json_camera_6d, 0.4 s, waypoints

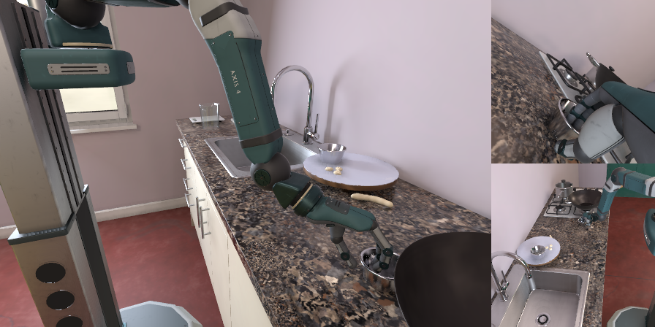R 216 178 475, 34 93 17, 81 -20 -55, 27, tips 15 26 125, 21 67 126, 4 67 126. Camera 371, -1 -93 -36
{"arm": {"position": [0.216, 0.178, 0.475], "rotation": [0.477, -0.321, 0.818, 0.811, -0.199, -0.551], "gripper": 0.027, "thumb": [0.015, 0.026, 0.125], "index": [0.021, 0.067, 0.126], "middle": [0.004, 0.067, 0.126]}}

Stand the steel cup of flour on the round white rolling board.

{"arm": {"position": [0.216, 0.178, 0.475], "rotation": [0.477, -0.321, 0.818, 0.811, -0.197, -0.550], "gripper": 0.010, "thumb": [0.015, 0.035, 0.125], "index": [0.021, 0.059, 0.126], "middle": [0.004, 0.058, 0.126]}}
